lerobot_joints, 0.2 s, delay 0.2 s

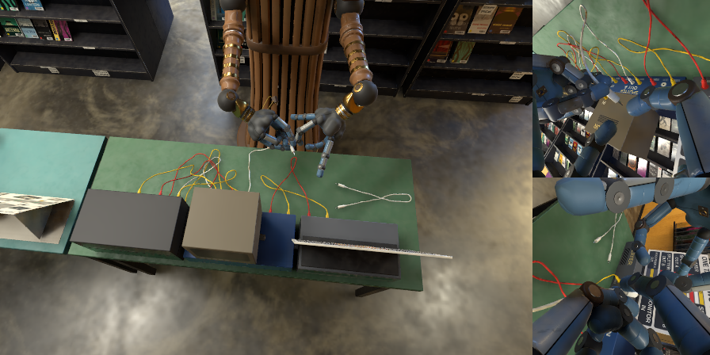R joints 11 -19 -14 99 63 -62 -29, 478 55 998, 35 84 -40, 87 -14 47, 0, tips 0 17 152, 11 0 179, 0 -24 111, -10 0 178. L joints 5 -19 2 114 45 -77 -82, 497 103 1027, 38 -64 -67, -15 67 -73, 26, tips 0 23 163, 144 0 160, 0 -23 163, -144 0 160. Torso joints 677. Base. Camera 1102 57 2061, -41 -7 -91, -10 99 -3
{"right_j1.pos": 10.8, "right_j2.pos": -19.0, "right_j3.pos": -14.2, "right_j4.pos": 99.4, "right_j5.pos": 63.3, "right_j6.pos": -62.4, "right_j7.pos": -29.2, "right_grip.pos": 0, "right_thumb_x.pos": 0.0, "right_thumb_y.pos": 16.7, "right_thumb_z.pos": 152.3, "right_index_x.pos": 10.6, "right_index_y.pos": 0.3, "right_index_z.pos": 179.0, "right_middle_x.pos": -0.1, "right_middle_y.pos": -24.1, "right_middle_z.pos": 111.3, "right_ring_x.pos": -9.6, "right_ring_y.pos": 0.2, "right_ring_z.pos": 178.2, "left_j1.pos": 4.8, "left_j2.pos": -18.5, "left_j3.pos": 2.3, "left_j4.pos": 114.1, "left_j5.pos": 45.4, "left_j6.pos": -76.7, "left_j7.pos": -81.9, "left_grip.pos": 13, "left_thumb_x.pos": 0.0, "left_thumb_y.pos": 22.7, "left_thumb_z.pos": 163.1, "left_index_x.pos": 143.6, "left_index_y.pos": -0.1, "left_index_z.pos": 159.8, "left_middle_x.pos": -0.2, "left_middle_y.pos": -22.5, "left_middle_z.pos": 162.7, "left_ring_x.pos": -143.5, "left_ring_y.pos": 0.3, "left_ring_z.pos": 159.8, "t1.pos": 676.7, "forward.pos": 0.0, "left.pos": 0.0, "turn_left.pos": 0.0}

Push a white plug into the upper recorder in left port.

{"right_j1.pos": 11.0, "right_j2.pos": -19.1, "right_j3.pos": -13.8, "right_j4.pos": 99.4, "right_j5.pos": 63.7, "right_j6.pos": -63.0, "right_j7.pos": -29.6, "right_grip.pos": 0, "right_thumb_x.pos": 0.0, "right_thumb_y.pos": 19.4, "right_thumb_z.pos": 149.9, "right_index_x.pos": -4.9, "right_index_y.pos": 0.8, "right_index_z.pos": 169.2, "right_middle_x.pos": -0.1, "right_middle_y.pos": -25.7, "right_middle_z.pos": 113.1, "right_ring_x.pos": 5.6, "right_ring_y.pos": -0.1, "right_ring_z.pos": 168.7, "left_j1.pos": 4.6, "left_j2.pos": -18.6, "left_j3.pos": 1.9, "left_j4.pos": 114.4, "left_j5.pos": 44.8, "left_j6.pos": -76.4, "left_j7.pos": -81.4, "left_grip.pos": 13, "left_thumb_x.pos": 0.0, "left_thumb_y.pos": 22.8, "left_thumb_z.pos": 163.2, "left_index_x.pos": 146.2, "left_index_y.pos": -0.1, "left_index_z.pos": 157.2, "left_middle_x.pos": -0.2, "left_middle_y.pos": -22.6, "left_middle_z.pos": 162.4, "left_ring_x.pos": -146.5, "left_ring_y.pos": 0.3, "left_ring_z.pos": 157.0, "t1.pos": 676.7, "forward.pos": -0.6, "left.pos": -34.4, "turn_left.pos": 0.0}
